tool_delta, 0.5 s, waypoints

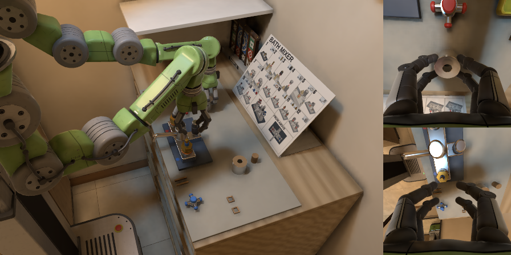R -1 708 687, 0 100 0, 98 0 21, 35, tips 19 -25 147, 18 25 147, -18 26 147, -18 -25 146. L 64 845 980, 0 100 0, -33 0 94, 34, tips 19 25 146, 18 -25 146, -18 -24 146, -18 25 146. Base. Camera 896, 0 72 69, 100 0 0

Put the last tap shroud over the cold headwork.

R454593509500500384501t500499500i500500500m500500500r500500500 L499500500500500500485t500492497i500515495m500513496r500486495 B500500500
